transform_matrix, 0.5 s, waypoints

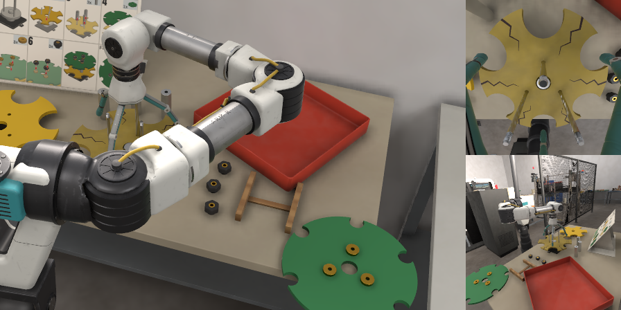R 477 -96 86, -1 0 -100, -61 -80 0, 175, tips 0 -124 183, 107 62 182, -108 62 182. Base. Camera -632 -438 1140, 73 6 -68, 14 -99 7
matrix: 0.796 -0.605 -0.008 0.477 -0.605 -0.796 0.001 -0.096 -0.007 0.004 -1.000 0.086; gripper: 0.175; thumb: 0.000 -0.124 0.183; index: 0.107 0.062 0.182; middle: -0.108 0.062 0.182
base: 0.000 0.000 0.000

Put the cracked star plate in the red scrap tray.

matrix: 0.796 -0.605 -0.005 0.477 -0.605 -0.796 0.003 -0.096 -0.006 0.000 -1.000 0.066; thumb: 0.000 -0.106 0.194; index: 0.092 0.053 0.193; middle: -0.093 0.054 0.193
